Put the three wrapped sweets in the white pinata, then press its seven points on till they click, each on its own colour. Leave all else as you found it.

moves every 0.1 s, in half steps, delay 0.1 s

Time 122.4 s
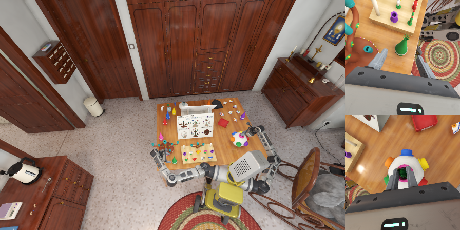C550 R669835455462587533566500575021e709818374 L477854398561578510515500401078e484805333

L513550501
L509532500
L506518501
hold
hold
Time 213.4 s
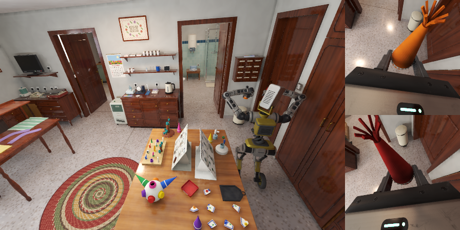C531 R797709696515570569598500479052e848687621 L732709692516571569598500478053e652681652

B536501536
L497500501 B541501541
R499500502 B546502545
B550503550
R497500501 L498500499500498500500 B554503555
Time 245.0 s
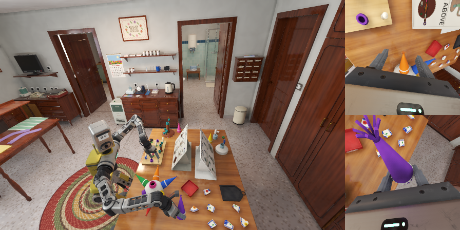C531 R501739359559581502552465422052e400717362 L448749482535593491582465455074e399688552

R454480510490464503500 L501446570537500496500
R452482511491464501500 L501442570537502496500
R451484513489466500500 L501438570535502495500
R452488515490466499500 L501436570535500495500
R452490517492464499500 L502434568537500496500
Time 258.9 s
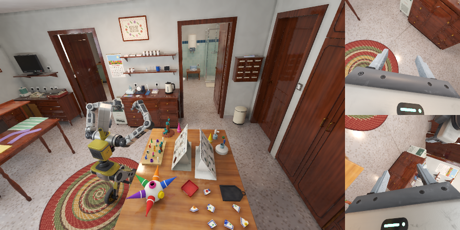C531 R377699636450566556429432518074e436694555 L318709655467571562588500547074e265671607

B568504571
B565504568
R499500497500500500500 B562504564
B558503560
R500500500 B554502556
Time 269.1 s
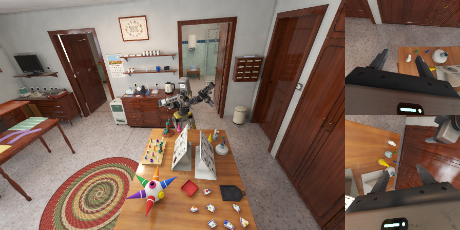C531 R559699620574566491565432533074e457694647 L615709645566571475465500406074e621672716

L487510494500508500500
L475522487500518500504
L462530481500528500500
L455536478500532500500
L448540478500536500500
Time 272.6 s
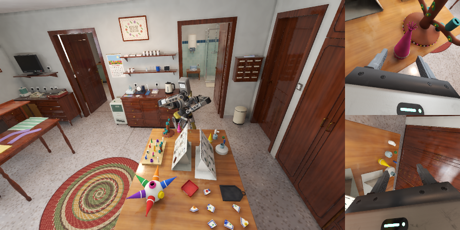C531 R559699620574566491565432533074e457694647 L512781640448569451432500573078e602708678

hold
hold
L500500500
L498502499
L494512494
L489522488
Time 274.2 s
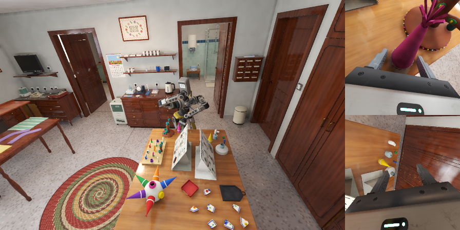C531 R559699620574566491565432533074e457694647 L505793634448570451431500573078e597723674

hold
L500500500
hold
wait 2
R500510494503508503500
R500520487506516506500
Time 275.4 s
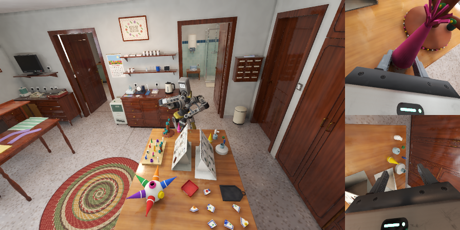C531 R559709615563575480577436506078e460691647 L505793634448570451431500573052e597723674

R503542480514532507500e516484503 L508462503
R505542480514532507500 L521448507503504497500
R504540482516532508500 L536440512506506496500e526422522
R504542482517532506500 L553436518506508494500
R503544484516532501500 L568434524508512490500
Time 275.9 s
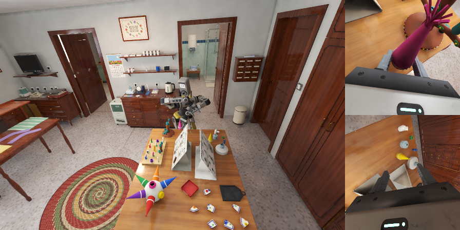C531 R560720609551582475578443474075e465688647 L512779636448572455434500575052e603707678

R507544486516532501505 L577434527508514488500
R507542486516532501500 L581436528508514488500
R510542484517532500500 L583436529510514489500
R512544485518532496497 L585436530510514489500
R513544486519532494500 L585436530510514489500
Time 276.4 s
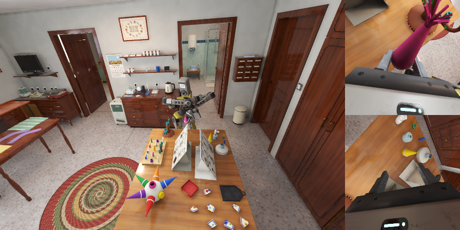C531 R562732605544586474565450443077e471688645 L534761644451581466444500583052e623695691

R513544486519530494500e524500491 L585438530509514486500
R515544486519530494500 L586438528509514486500
R518542485518530491500 L586436526508514488500
R520544486518528489500 L589436525506514487500
R520544484519528488500 L589436525507512486500
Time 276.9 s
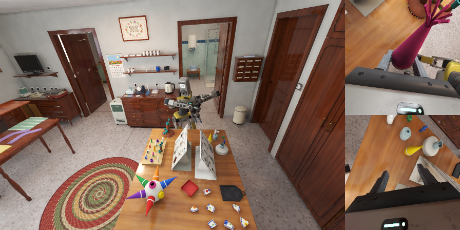C531 R566743602543587477545457422077e476689643 L554746650456587477454500589052e637696702

R523544483519528488500 L587436524507512486500
R524542481520528486500 L588436522507514486500
R526542479519526483500 L590436521506514487500e520490541
R527542478519526483500 L590436521506512487500
R529542478519526483500 L590436521505512485500
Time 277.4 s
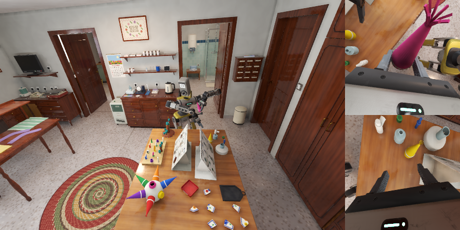C531 R573754597549585481518469407077e481695638 L578728657464592486465500594052e646695714

R530542474517526481500 L588436520505512485500
R529542472518526479500 L579442517506510487500
R529542470518524479500 L567452515506508489500
R530542468516524478500 L550466509503506492500
R531544466516524478500 L534478505502504494500
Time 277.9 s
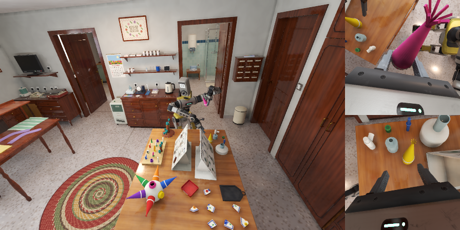C531 R581766589560578482490485402077e486704633 L598713662473596493474500597052e648692720

R529544466515522480500 L516490501501502496500
R526546467512518483500 L504498499
R525542477506514487500
R520538484505510491500
R514528490
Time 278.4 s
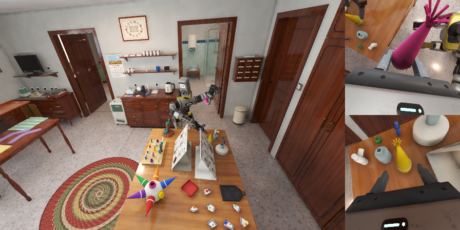C531 R589778581568570479472499404077e493718629 L601711662475597494475500597052e647692720

R510520495
R505510498
hold
hold
hold
R507510498
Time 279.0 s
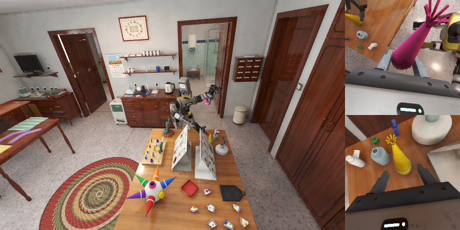C531 R590781581569570479471500404077e494720628 L601711662475597494475500597052e647692720

R517522495
R525534494
R529536491
R528536493
R523532493
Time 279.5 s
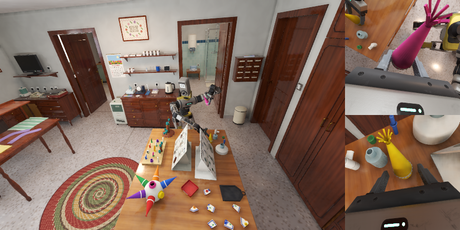C531 R595788579569570480471500404077e500726628 L601711662475597494475500597052e647692720

R517522493
R512514496
R505506498
hold
hold
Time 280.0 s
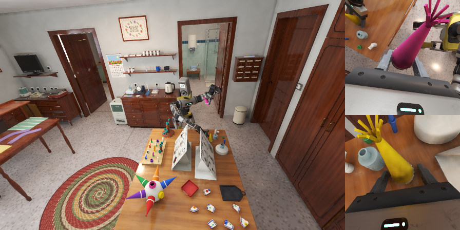C531 R599793578569570480471500404077e505732629 L601711662475597494475500597052e647692720

R500500500500500500465
hold
hold
hold
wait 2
R497482501
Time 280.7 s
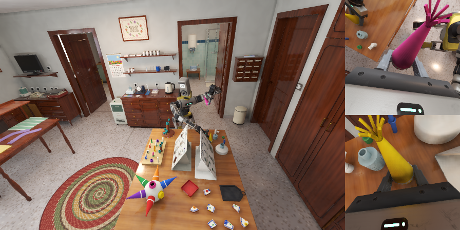C531 R599793578569570480471500404052e505732629 L601711662475597494475500597052e647692720

R497462503
R490442509e481448500
R481434519500500500500e468434501
R471424528e453422507
R463420538
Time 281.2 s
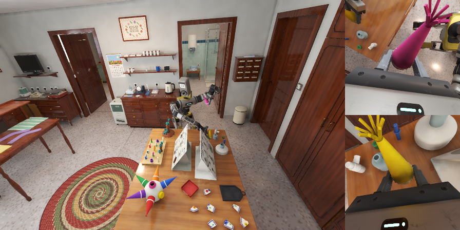C531 R595778582569569479471500404052e498718629 L601711662475597494475500597052e647692720

R460416543
R457416544
R455416546
R454416547
R454418547
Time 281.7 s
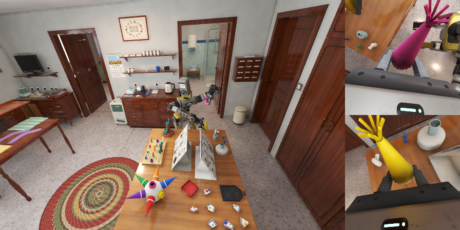C531 R584758592569569479471500404052e486702634 L601711662475597494475500597052e647692720

R456418546
R456416546
R455416546e438476533
R454416547
R455416546 L500500500
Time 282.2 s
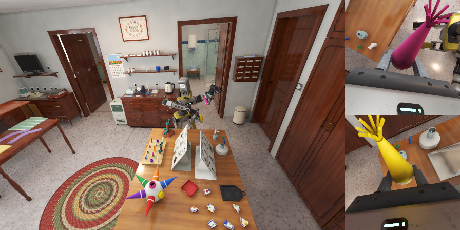C531 R572736605569569479471500404052e470690644 L601711662475597494475500597052e647692720

R456414546
R457418544e452498528
R461428539e461502520
R467440533
R477454524
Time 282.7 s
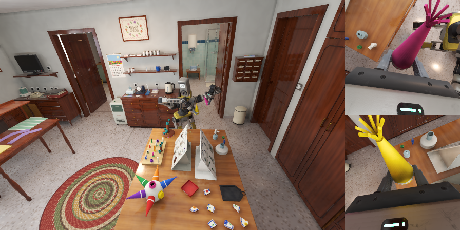C531 R561715616569569479471500404052e457687652 L601711662475597494475500597052e647692720

R486472516
R494486506
hold
hold
R500500500
hold
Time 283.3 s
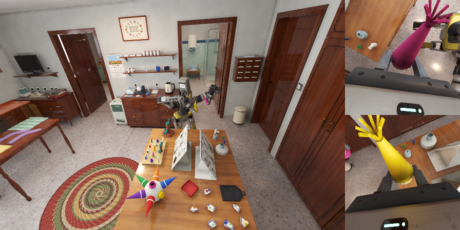C531 R558709619569570479471500404052e454687654 L601711662475597494475500597052e647692720

B499500497
B498500491
B496500483
B495500476
R498500499 B493500469
B492500462
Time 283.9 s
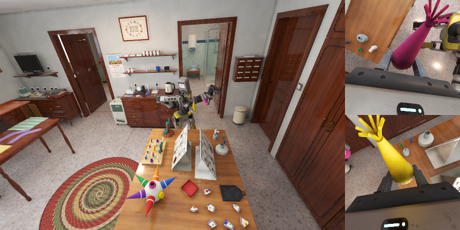C531 R551709620567570476466500406052e448687662 L596711660475597495481500598052e645692715

R497500501 L498500499 B491501456
B490501450
B488501445
B487500439
B486500434
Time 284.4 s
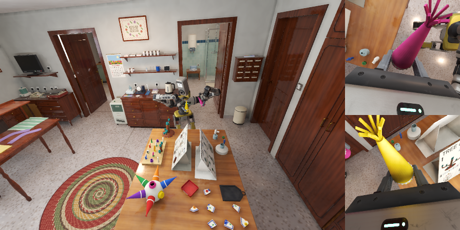C531 R528709624562570464450500414052e433687686 L579711655474597500499500600052e637692699

R498500499 B485501430
B484501426
B484501423
B484501420
L498500499 B483502418
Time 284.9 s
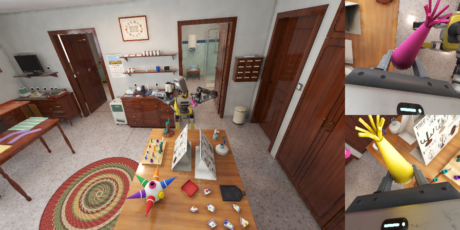C531 R495709638550570448428500431052e421687724 L553711654475597507526500597052e620692681

B482502416
B482502415
B482501415
R500500500 B482501415
B482501415
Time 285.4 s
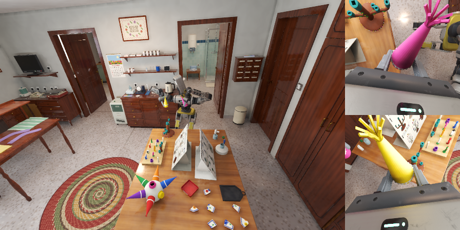C531 R467709662533570436411500454052e419687761 L527711661478597514552500585052e601692668

B482501417
B483501419
B484502421
B484502424
B485501428
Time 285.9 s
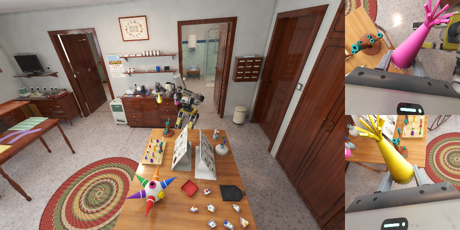C531 R443709699510570429401500486052e433687811 L500711678484597520577500563052e570692660

B486500432
B487501437
R501500498 B487501442
L503500499 B489501447
B490500453
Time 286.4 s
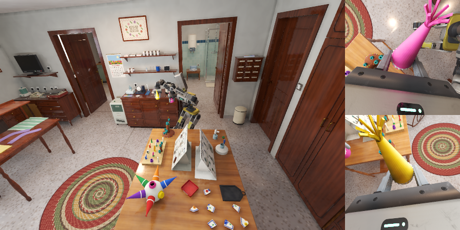C531 R435709726495570428400500507052e447687835 L486711693489597523589500545052e553692660

B491500459
B493500465
B494500472
R499500497 L501500498 B496500479
B497500486
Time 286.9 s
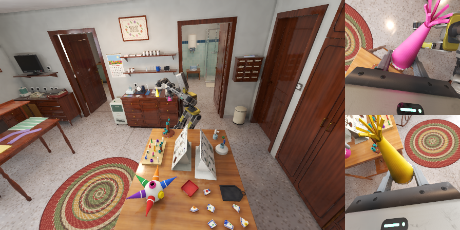C531 R433709745484570430402500522052e461687851 L479711705492597524595500531052e540692662

R501500496
L501500498 B504500495
B514500486
B526499473
R495502502 L494502500 B538499461
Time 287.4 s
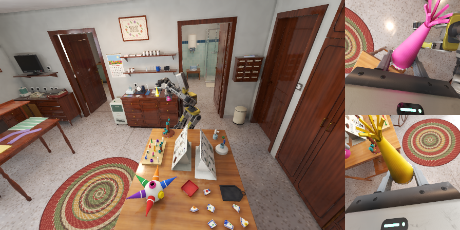C531 R431709748481570431403500526052e463687853 L475711707493597525596500528052e534692662

B548498450
R497502501 B556497442
B562496436
L499500504 B565496433
L499500502 B565496433
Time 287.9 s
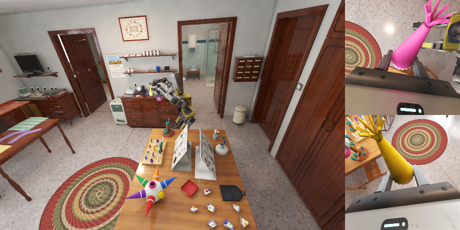C531 R403709762469570435410500544052e455687859 L438711713498597526600500509052e489692657

B563496435
B558497440
B551498447
B542498456
B531498467
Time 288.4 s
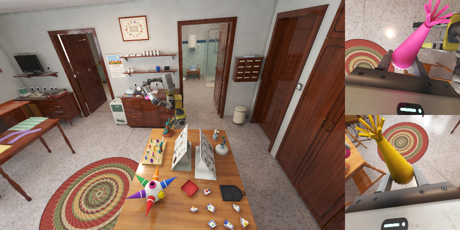C531 R371710787454570445424500565052e445687869 L393711730504597525599500484052e425692665

B519499480
R503498499
R503498497 L503498497
R503498497
hold
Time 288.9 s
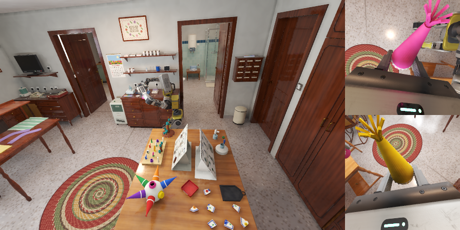C531 R366709792451570448427500568052e444687870 L386711735505597525598500479052e417692668

hold
hold
hold
B501500501
B503500503
B507500506
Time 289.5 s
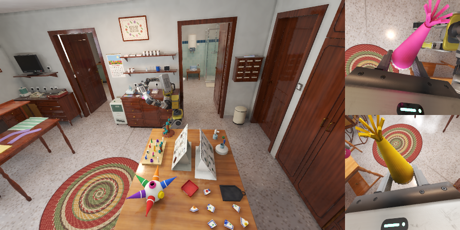C531 R366709792451570448427500568052e444687870 L385711735505597525598500479052e417692667

B511500508
B515500511
B518500514
B522500518
B525501520
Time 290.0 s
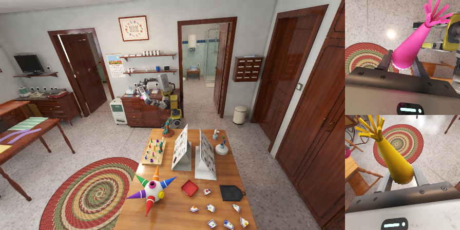C531 R358709788453570446424500565052e430687868 L379711731504597525599500483052e413692665

B529501523
B532501525
B535501528
B538501531
R499500497 L501500498 B541501534
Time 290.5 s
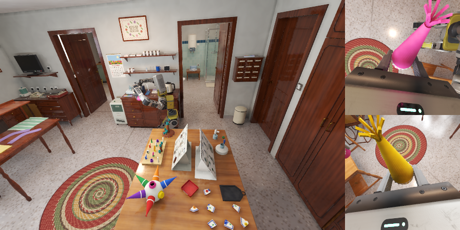C531 R339709776459570441418500558052e402687862 L366711722502597526600500493052e405692658

B544501536
B548502537
B551502540
B553502542
B555502545
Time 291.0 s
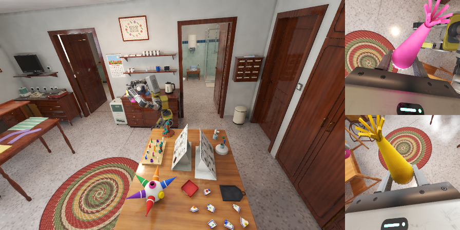C531 R313709754467570436411500546052e362687849 L347711705498597526600500507052e395692647

B558502546
B561503548
B563503550
R501500498 B564503552
B566503553
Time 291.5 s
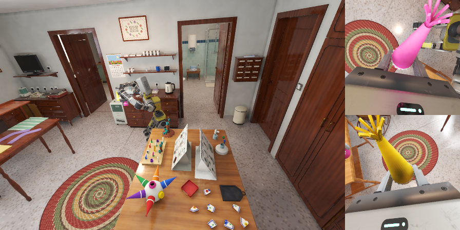C531 R285709723479570431404500529052e315687823 L327711680494597525597500524052e384692631

B569504555
B571504556
B571504557
B572504558
B574504560
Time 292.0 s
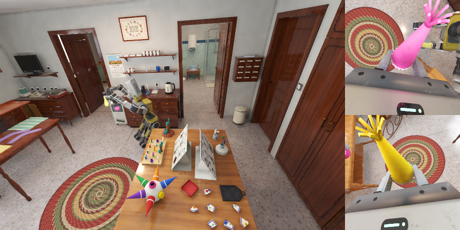C531 R260709680494570429400500509052e268687784 L310711647489597523590500544052e376692611

B575504560
B576504561
B577504561
B577504562
L501500498 B577504562
